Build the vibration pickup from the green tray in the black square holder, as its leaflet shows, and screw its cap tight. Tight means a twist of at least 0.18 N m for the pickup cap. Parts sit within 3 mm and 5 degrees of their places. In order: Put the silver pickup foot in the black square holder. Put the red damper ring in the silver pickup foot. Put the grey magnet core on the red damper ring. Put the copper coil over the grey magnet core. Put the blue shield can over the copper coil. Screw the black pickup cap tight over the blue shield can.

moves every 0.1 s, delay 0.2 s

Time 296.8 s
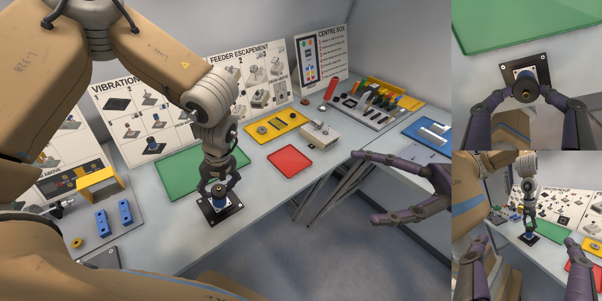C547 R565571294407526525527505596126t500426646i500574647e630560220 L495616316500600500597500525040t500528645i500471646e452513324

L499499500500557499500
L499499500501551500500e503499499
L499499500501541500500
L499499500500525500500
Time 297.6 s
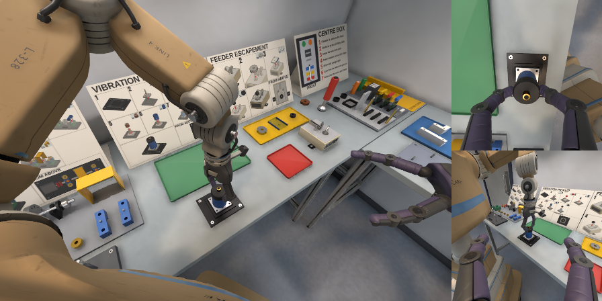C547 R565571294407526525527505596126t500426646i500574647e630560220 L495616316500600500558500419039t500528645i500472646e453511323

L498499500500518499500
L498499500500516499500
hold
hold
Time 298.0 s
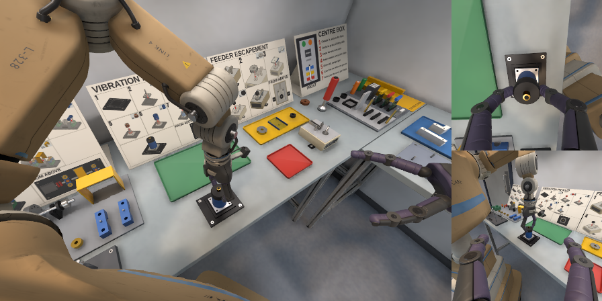C547 R565571294407526525527505596126t500426646i500574647e630560220 L495616316500600500548499412039t500528645i500472646e453510323

hold
L498499499500511500500
L498499499500519500500
L499499500501516500500
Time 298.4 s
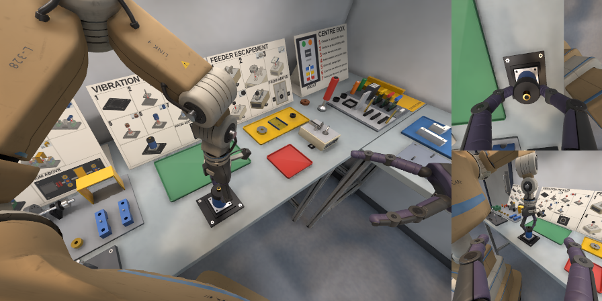C547 R565571294407526525527505596126t500426646i500574647e630560220 L495616316501600500543499410039t500528645i500473646e453510323

L499499500
L499499500500503500500
hold
hold
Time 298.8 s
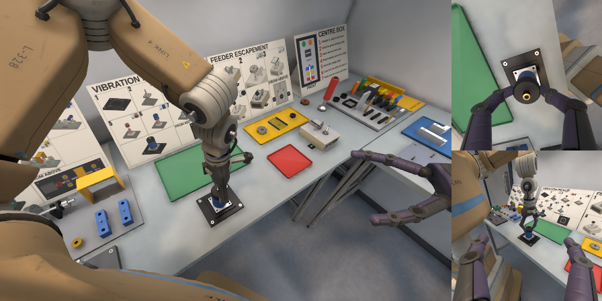C547 R565571294407526525527505596126t500426646i500574647e630560220 L495616316500600500528500404039t500528646i500472646e454510323

L498498500t500480494i500529489
L498497500t500493499i500511498
L499494499t500501500i500499500
L499490499t500502499i500497500
L498483498t500504499i500495499
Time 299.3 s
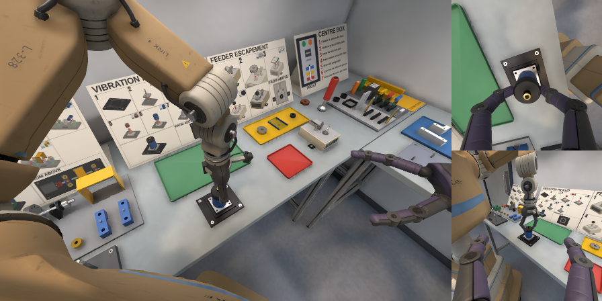C547 R565571294407526525527505596126t500426646i500574647e630560220 L495616316500600500528500404041t500530646i500472647e453510322

L497477497t500514500i500485500
L496471494t500513500i500487500
L495465490t500508500
L493464485t500501500i500497500
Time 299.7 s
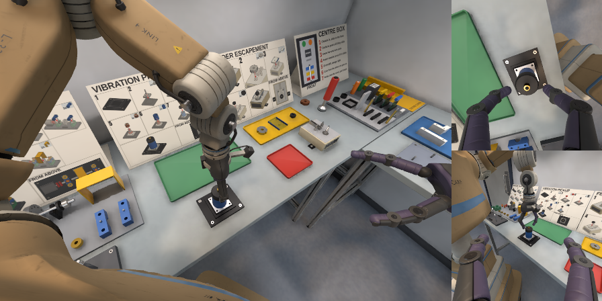C547 R565571294407526525527505596126t500426646i500574647e630560220 L495608315501600500526500404061t500540646i500462647e451505321

L492465484
L493473486
L494481490
L496490494
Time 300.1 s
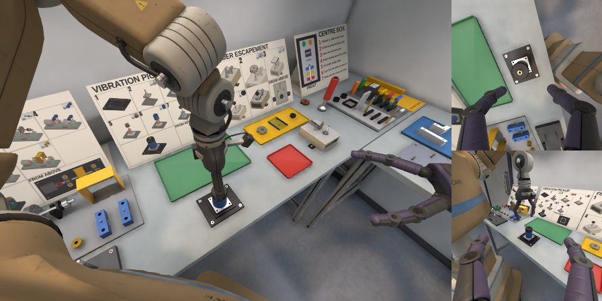C547 R565571294407526525527505596126t500426646i500574647e630560220 L493594310501600500526500403070t500543646i500457647e445496316

hold
hold
hold
hold
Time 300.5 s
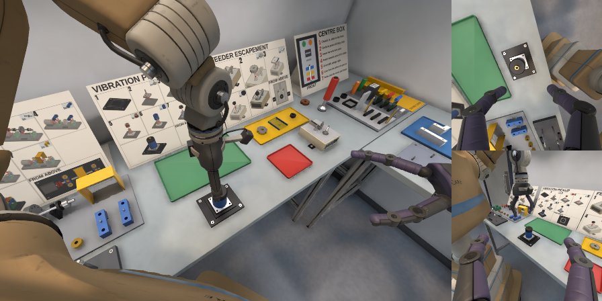C547 R565571294407526525527505596126t500426646i500574647e630560220 L492591308500600500526500404070t500543646i500457647e443493314

hold
hold
hold
hold
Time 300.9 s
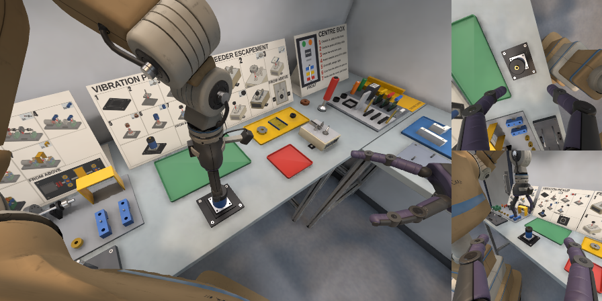C547 R565571294407526525527505596126t500426646i500574647e630560220 L492591308500600500526500404070t500543646i500457647e443493314

hold
hold
hold
hold
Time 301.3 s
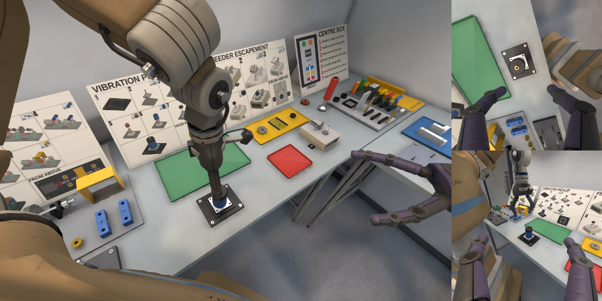C547 R565571294407526525527505596126t500426646i500574647e630560220 L492591308500600500526500404070t500543646i500457647e443493314

done
